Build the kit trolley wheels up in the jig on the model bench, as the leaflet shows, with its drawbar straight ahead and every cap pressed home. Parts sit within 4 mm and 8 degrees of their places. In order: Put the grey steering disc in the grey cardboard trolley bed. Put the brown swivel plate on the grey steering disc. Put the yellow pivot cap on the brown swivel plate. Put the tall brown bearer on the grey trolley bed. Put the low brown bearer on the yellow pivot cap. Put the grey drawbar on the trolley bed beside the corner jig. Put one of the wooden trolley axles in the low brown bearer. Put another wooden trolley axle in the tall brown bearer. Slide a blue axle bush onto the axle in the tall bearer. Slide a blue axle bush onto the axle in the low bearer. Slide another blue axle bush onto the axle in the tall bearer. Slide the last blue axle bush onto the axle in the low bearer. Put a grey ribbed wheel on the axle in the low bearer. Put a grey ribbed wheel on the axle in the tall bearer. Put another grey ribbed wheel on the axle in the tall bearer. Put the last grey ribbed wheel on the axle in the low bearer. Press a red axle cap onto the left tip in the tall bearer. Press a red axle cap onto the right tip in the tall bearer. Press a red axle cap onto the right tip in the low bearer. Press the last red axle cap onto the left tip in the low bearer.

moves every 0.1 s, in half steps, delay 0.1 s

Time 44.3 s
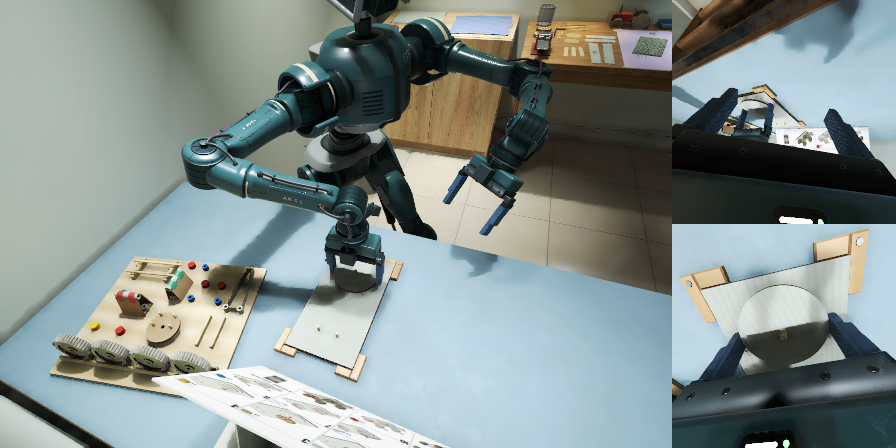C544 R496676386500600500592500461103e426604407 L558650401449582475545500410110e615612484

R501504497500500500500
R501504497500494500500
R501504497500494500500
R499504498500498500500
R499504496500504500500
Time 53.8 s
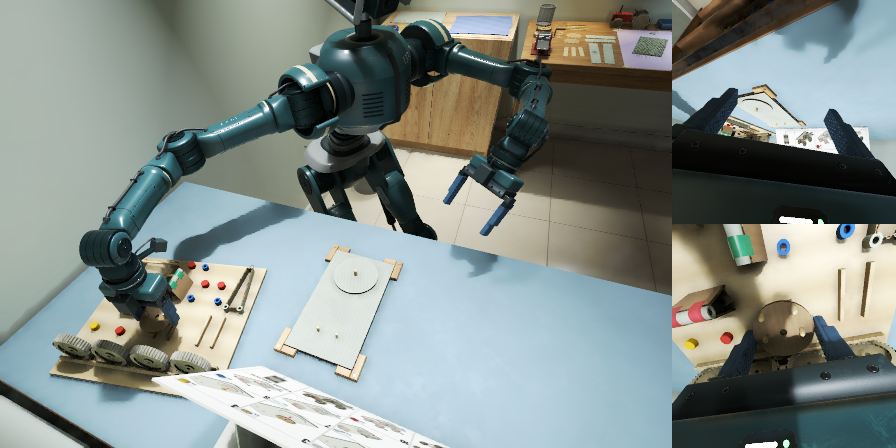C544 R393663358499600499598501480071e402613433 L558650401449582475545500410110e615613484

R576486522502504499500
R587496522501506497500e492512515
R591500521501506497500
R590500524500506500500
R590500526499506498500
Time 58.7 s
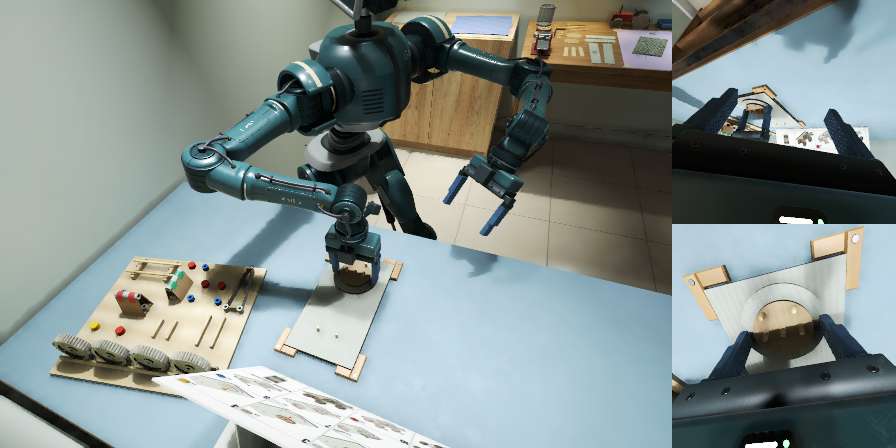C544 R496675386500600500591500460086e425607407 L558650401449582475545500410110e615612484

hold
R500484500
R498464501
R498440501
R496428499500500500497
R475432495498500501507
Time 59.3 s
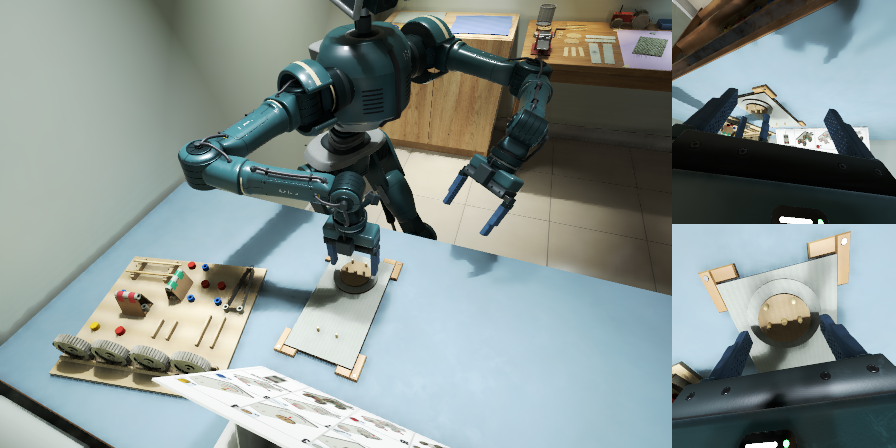C544 R495664386500600500591500460083e423605408 L558650401449582475545500410110e615612484

R449448491497500503496
R422468487493498504500
R407484484493498504496
R400490482490498503500
R398490482491498505496
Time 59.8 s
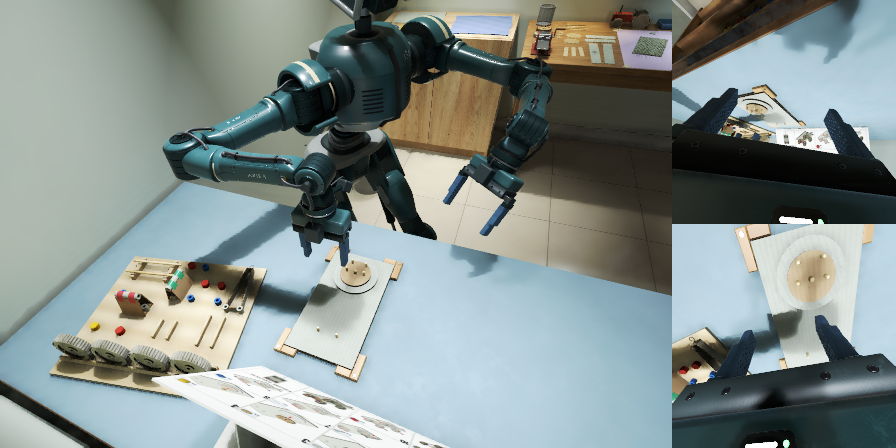C544 R475656382498600494592499461075e410606421 L558650401449582475545500410110e615612484

R398488482491498505500
R399488480491498505495e460518565
R397488481491498505500
R399488480491498505496
R400488482493498504500e476514556
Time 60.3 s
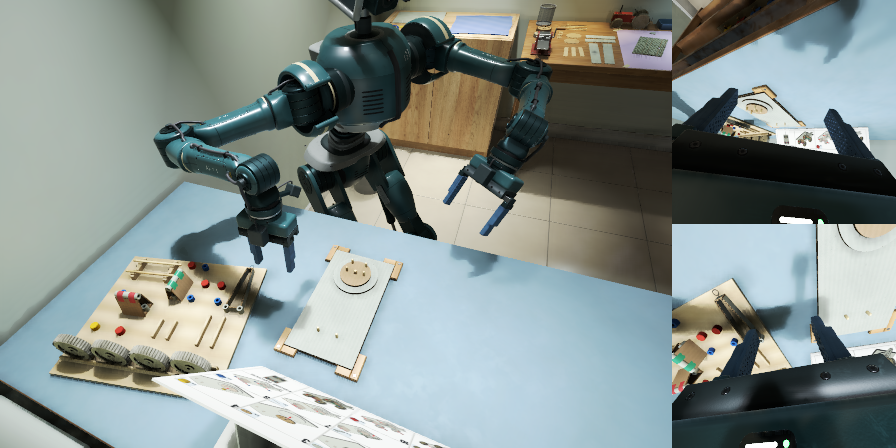C544 R448652377495599486593500463062e399610438 L558650401449582475545500410110e615612484

R400488482491500505496
R398488482490500503500
R398488482491498505496
R397486481491498505500e491512537
R400488482491498505496
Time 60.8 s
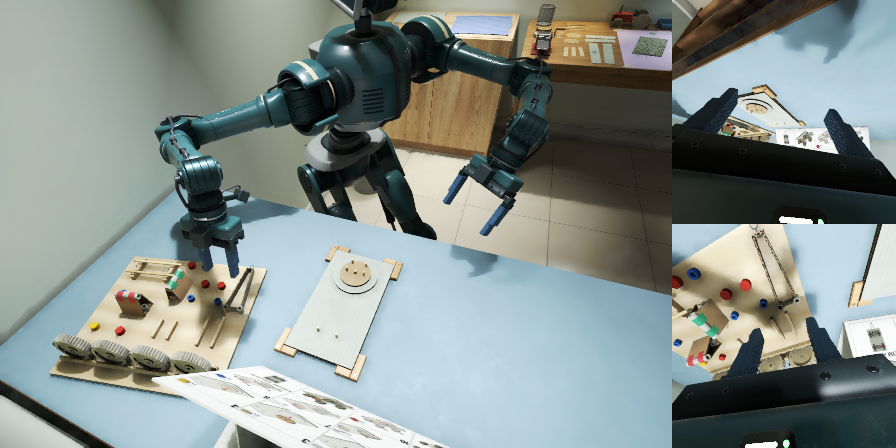C544 R421649372492597478593500464054e395613451 L558650401449582475545500410110e615612484

R398490482491498505500
R398492482491498505497
R400496482492498502500e497508516
R400498484492498502496
R401500486493498504500
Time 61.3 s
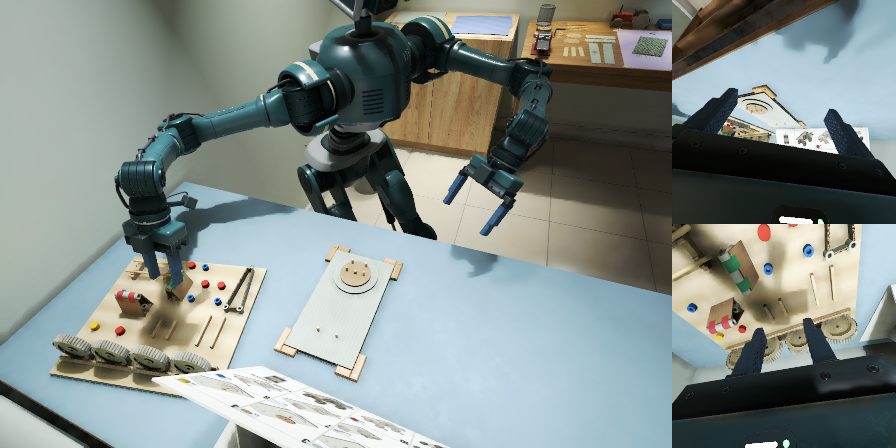C544 R394647368490595471594499466043e394615456 L558650401449582475545500411110e615612484

R401500486493498504497
R401504486492498502500
R400504484492498502497
R398502484493498504500e507502475
R400502484493498504497
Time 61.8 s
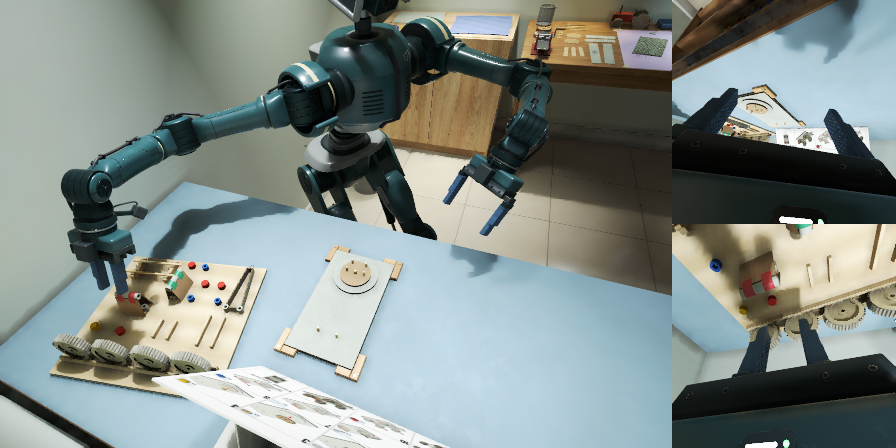C544 R367648364488593465595500468037e394614453 L558650401449582475545500410110e615612484

R409510485492498502500
R419524488494498502500
R446550490
R472576492
R487584494499500503500
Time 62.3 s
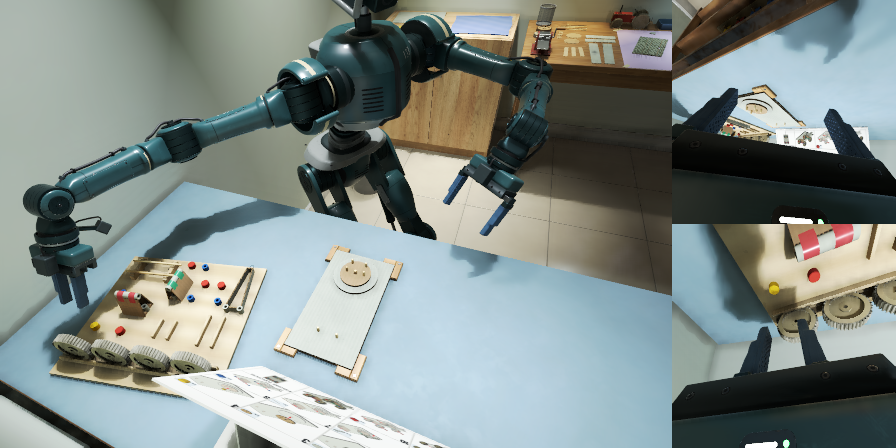C544 R350658361488592462595499470034e397615446 L558650401449582475545500410110e615611484

R494574494
R497554497
R497534499
R499516498
hold
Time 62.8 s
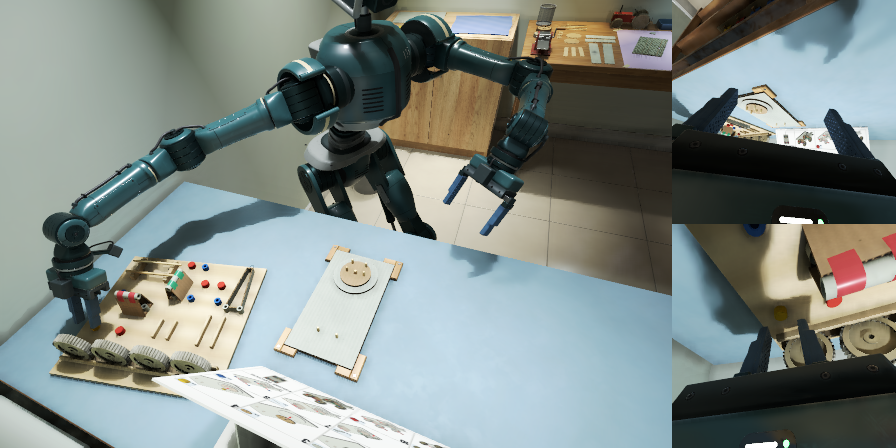C544 R349671360488591461595500470034e398618444 L558650401449582475545500410110e615611484

hold
hold
R501508502
R499516503
R499520503
R501520502
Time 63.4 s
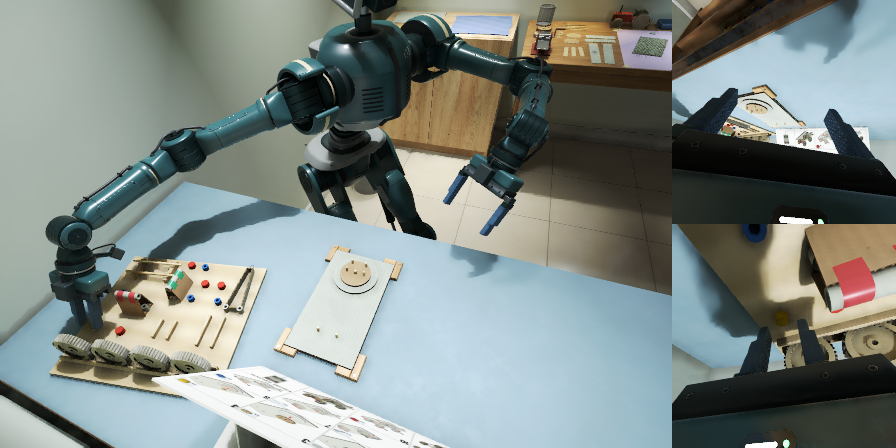C544 R349674361488591461595500470034e398619444 L558650401449582475545500410110e615611484

hold
R500504500
hold
hold
R500500500500500500466
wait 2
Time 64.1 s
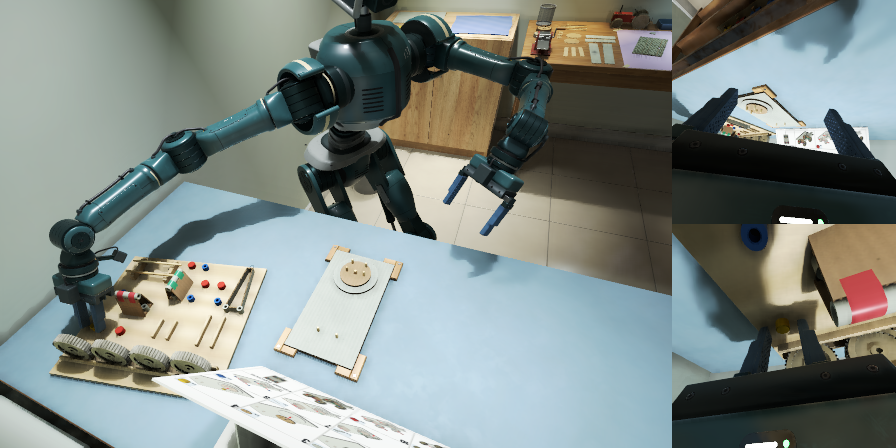C544 R349675361488591461595500470027e398620444 L558650401449582475545500410110e615611484

hold
hold
hold
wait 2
R500482500
R500462500
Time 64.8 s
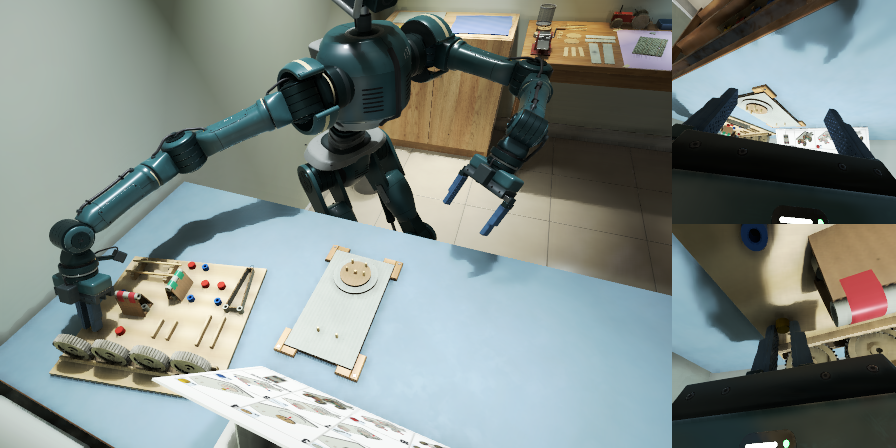C544 R349674361488591461595500470016e398619444 L558650401449582475545500410110e615611484

R499436498
R499420498
R506410500502498499500
R518412503500496500500
R546436506500488500500e492500526
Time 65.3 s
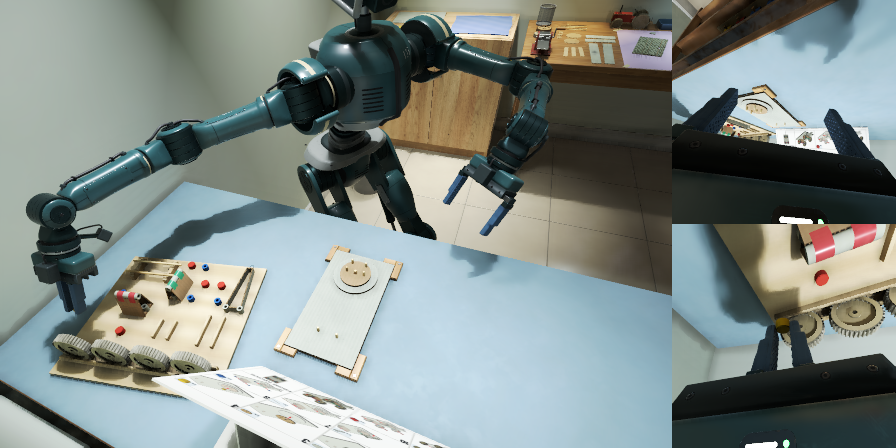C544 R350654361488591461596500471016e397613445 L558650401449582475545500410110e615611484

R575466510500480500500
R597484513500476500500
R605490514501474497500
R612492516501472497500
R612494516501472497500
